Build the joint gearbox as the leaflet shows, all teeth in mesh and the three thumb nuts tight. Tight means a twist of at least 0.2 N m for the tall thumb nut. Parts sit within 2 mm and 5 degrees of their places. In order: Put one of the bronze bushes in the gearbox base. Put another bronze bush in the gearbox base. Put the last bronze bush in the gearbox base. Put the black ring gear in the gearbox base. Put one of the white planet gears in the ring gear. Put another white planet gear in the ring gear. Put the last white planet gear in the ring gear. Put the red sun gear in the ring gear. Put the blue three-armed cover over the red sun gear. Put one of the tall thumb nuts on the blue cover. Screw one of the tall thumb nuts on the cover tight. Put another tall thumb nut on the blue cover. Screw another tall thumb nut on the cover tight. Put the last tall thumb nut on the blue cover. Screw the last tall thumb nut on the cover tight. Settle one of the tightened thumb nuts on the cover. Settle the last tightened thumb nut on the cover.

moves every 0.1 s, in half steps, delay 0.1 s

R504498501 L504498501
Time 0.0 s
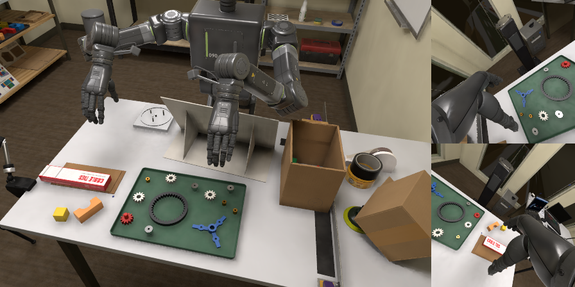C543 R418647446500600500479500402096t515488623i521606624m504606625r487607622l472604602e387634530 L505647405500600500521499598096t515512623i521394624m504394625r487393622l472396602e566644461

R503490503 L503490503
R503474503e500474504 L503474503e484490509
R503452503497500501500e501450507 L503454503497500501500e474476516
R501438503e503434510 L501440503e470462520
R503440503e504438506 L503442503e474456517
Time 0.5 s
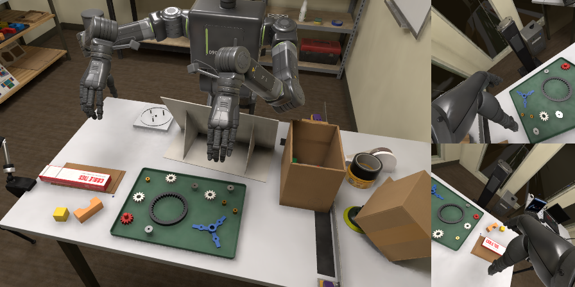C543 R418640447499600499479499402096t515488623i521606624m504606625r487607622l472604602e387626531 L505640405500600500521500598096t515512623i521394624m504394625r487393622l472396602e563640464

R502448501e505444504 L502450501e476458516
R503460499e505448504 L503462499e478464517
R501478498502500501500e503460508 L503478499502500501500e480476518
Re500478504 Le485492511
hold
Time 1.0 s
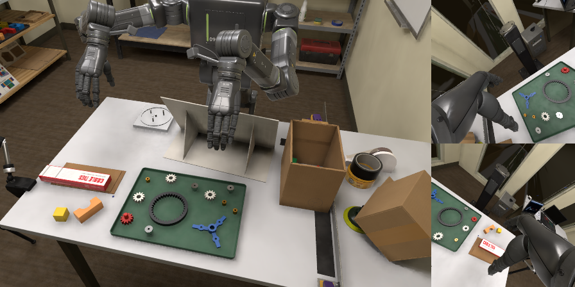C543 R418632446499600500480500402096t515488623i521606624m504606625r487607622l472604602e388615533 L505632405500600501521499598096t515512623i521394624m504394625r487393622l472396602e558633468

hold
hold
hold
hold
R506498502501500498500
R509498499500502494500
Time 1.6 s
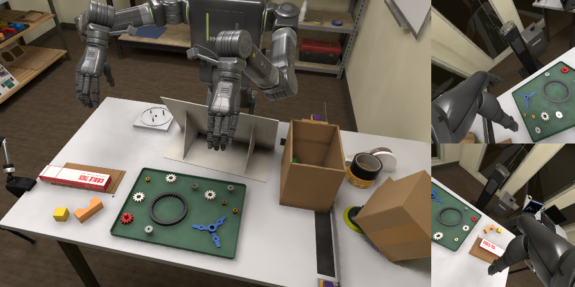C543 R418632446499600500479500402096t515488623i521606624m504606625r487607622l472604602e388616533 L505632405500600501521500598096t515512623i521394624m504394625r487393622l472396602e558633467

R516500498498504488500
R523502496497506481500e499496504
R531504497498508473500e497494507
R538502496498510467500e497492507
R545502495499514459500e498498506
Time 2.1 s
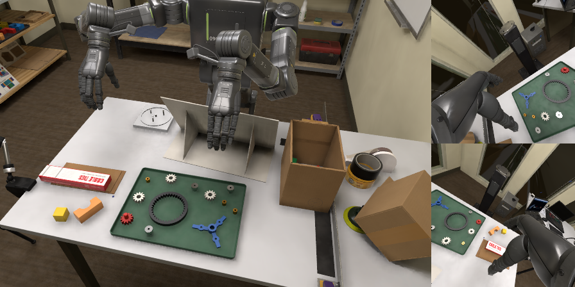C543 R423633445514599499475502403096t515488623i521606624m504606625r487607622l472604602e388615534 L505632405500600500521500598096t515512623i521394624m504394625r487393622l472396602e558633468

R551500492500516451500e496498505
R555496492503522443500e495496507
R557490493506526438500e494496509
R558482491507530429500e496494511
R556478490512534423500e495496513
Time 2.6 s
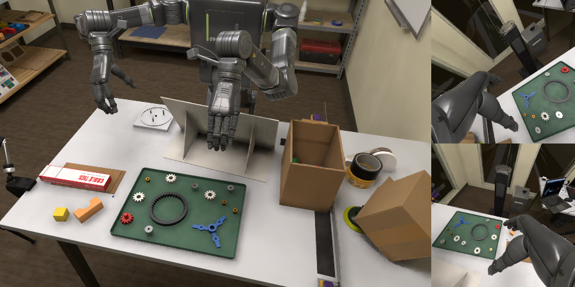C543 R437633443554584495464518409096t515488623i521606624m504606625r487607622l472604602e387614536 L505632404500600500521500598096t515512623i521394624m504394625r487393622l472396602e558634467

R552470489517538416500e495494513
R543464485521542409500e495496513
R532458479526546403500e494496515
R518452473533550397500e494494515
R502450468539554393500e494494515
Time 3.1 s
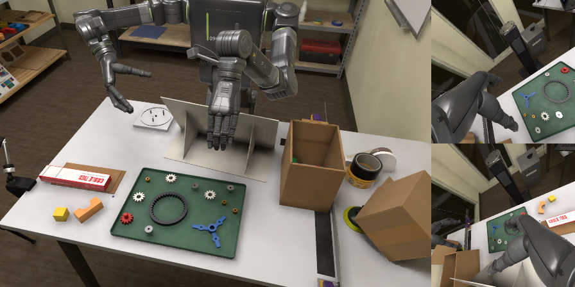C543 R449623438593529478464560429096t515488623i521606624m504606625r487607622l472604602e385613539 L505632405500600500521500598096t515512623i521394624m504394625r487393622l472396602e558633468

R482450465543556388500e493496517
R462454461547558383500e493496517
R439462458550560380500e493496517
R417472456553562375500e494496519
R399488457552562370500e494496519
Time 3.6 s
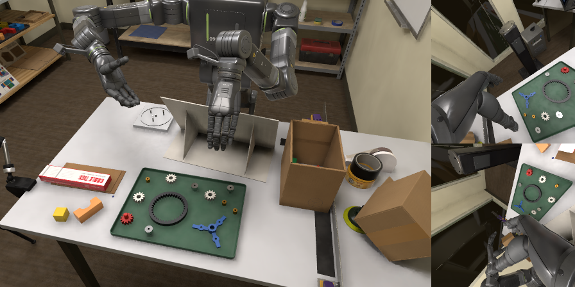C543 R440610427566464434517592466096t515488623i521606624m504606625r487607622l472604602e384612543 L505632405500600500521500598096t515512623i521394624m504394625r487393622l472396602e558634467

R383506464550562369500
R373528473549564369500
R365542482545566367500
R361558496540568368500
R360574510536570368500
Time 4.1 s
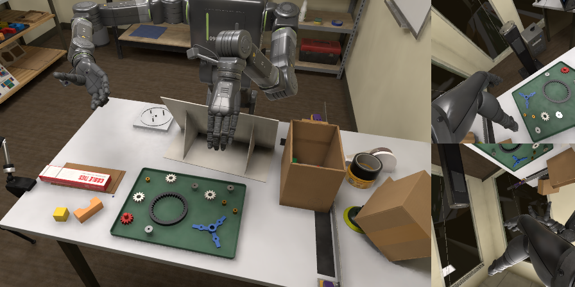C543 R406615418477473406583544467096t515488623i521606624m504606625r487607622l472604602e382610548 L505632405500600500521500598096t515512623i521394624m504394625r487393622l472396602e558633467

R367586526528572371500
R373598542524576376500e495500522
R383604554519578383500e496496516
R394600565513580389500e496492516
R407604575510582396500e497498514
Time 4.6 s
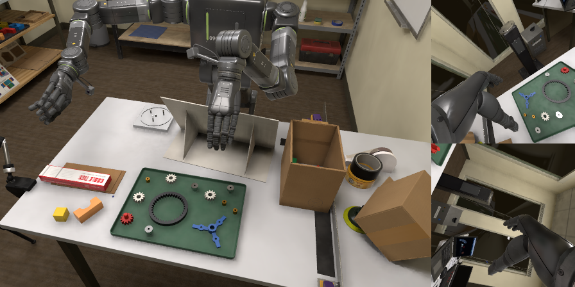C543 R373640427434543439556474421096t515488623i521606624m504606625r487607622l472604602e381610553 L505632405500600500521500598096t515512623i521394624m504394625r487393622l472396602e558634467

R421598583507584403500e498498516
R434592588505584413500e498498516
R446588590503582423500e497498512
R457582591501580434500e497500512
R465572587502576442500e498500510
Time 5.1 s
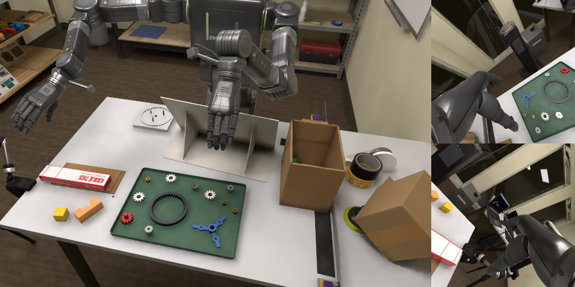C543 R356666449458589481470466411096t515488623i521606624m504606625r487607622l472604602e381610557 L505632405500600500521500598096t515512623i521394624m504394625r487393622l472396602e558634467

R475562583502572451500e499500508
R481554579502566458500e499498508
R489546571503560465500e500500506
R492538563503554471500e500500506
R497530555503544477500e500500506
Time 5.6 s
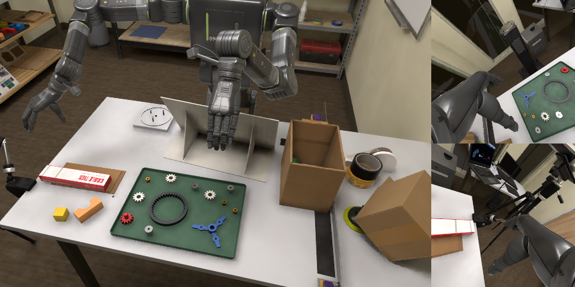C543 R352681468488599497418488444096t515488623i521606624m504606625r487607622l472604602e380610559 L505632405500600500521500598096t515512623i521394624m504394625r487393622l472396602e558633467

R498524547502536484500e500500506
R500516537503528488500e499500502
R501510524503518493500
R501504513501510496500
hold
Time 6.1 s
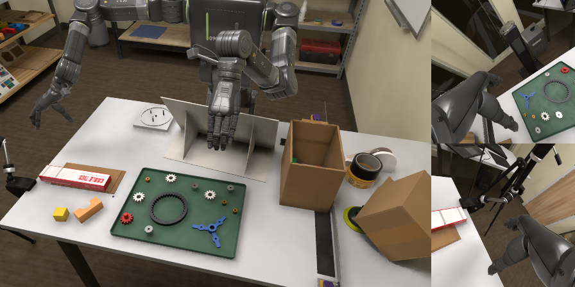C543 R352687478499600500406499466096t515488623i521606624m504606625r487607622l472604602e380610560 L505632405500600501521500598096t515512623i521394624m504394625r487393622l472396602e558633467

hold
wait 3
R504494501
R506494502
hold
hold
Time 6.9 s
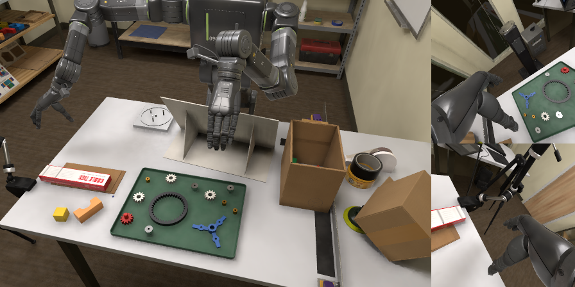C543 R352686478500600500406500466096t515488623i521606624m504606625r487607622l472604602e380610561 L505632405500600500521500598096t515512623i521394624m504394625r487393622l472396602e558633467

R502496501
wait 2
Ri499500500m500490500r500497501
Ri497500500m500466493r500476499l501488505
Ri495500500m501446471r501442481l505457504
Ri495500500m502453457r502442455l507438480
Rm501476463r503465451l505453456
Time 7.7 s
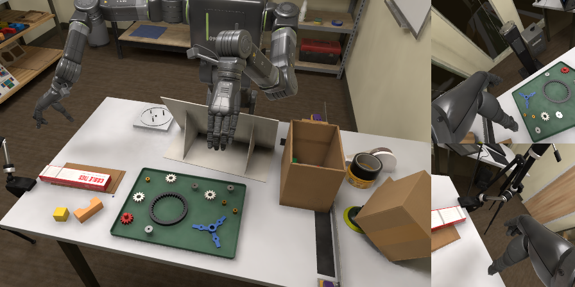C543 R352686478499600500406500466078t515488623i517605624m505557606r488559611l475572608e380610561 L505632405500600500521500598096t515512623i521394624m504394625r487393622l472396602e558633467

Rm501493482l502481460
Rm501498493l501499478
Rm500500495l501500495
Rm500500496r500501496l500501496
Rr500500498l500500498 B494500506
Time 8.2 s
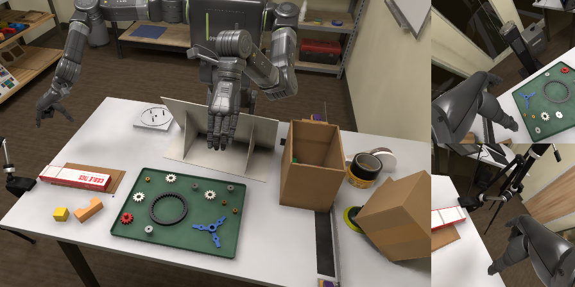C543 R352686478499600500406500466072t515488623i515605624m506544575r490539570l479538562e380610561 L505632405500600500521500598096t515512623i521394624m504394625r487393622l472396602e558633467

Rr500500498 B480501518
Rr500501499l500500499 L504496506 B465501531
Rr500501499 B456501539
B458501537
B470501527
